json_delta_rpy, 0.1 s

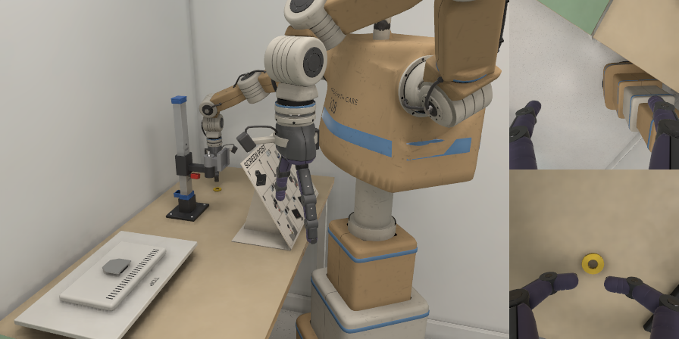R 325 -632 802, 0 1 -100, 17 99 0, 27, tips 0 -25 130, 0 18 127. L 351 347 1138, 0 0 -100, 0 -100 0, 126, tips 0 75 146, 0 -74 147. Base. Camera 558 925 1447, -23 -91 -36, -97 25 -3

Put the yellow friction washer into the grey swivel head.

{"right": {"position": {"x": 0.3, "y": -0.5, "z": -0.8}, "grip": 0.34}}
